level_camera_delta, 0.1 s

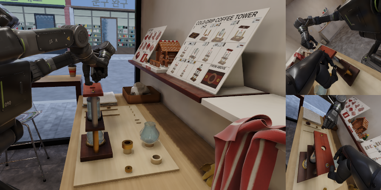R -194 175 759, 3 100 7, 35 -7 93, 11, tips 18 28 107, 17 66 108, 6 43 74, -10 41 66, -21 39 60. L -244 214 992, -4 98 -22, 18 22 96, 2, tips 17 -34 107, 18 -58 108, 6 -44 68, -10 -42 60, -21 -41 54. Base. Camera 1281, 1 27 96, 100 -2 0

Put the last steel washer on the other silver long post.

R500500500500500500501t500500500i500500500m500500500r500500499l499500499 L502476461494500501498t500498499i501503499m500500500r500500500l500501499 B500500500
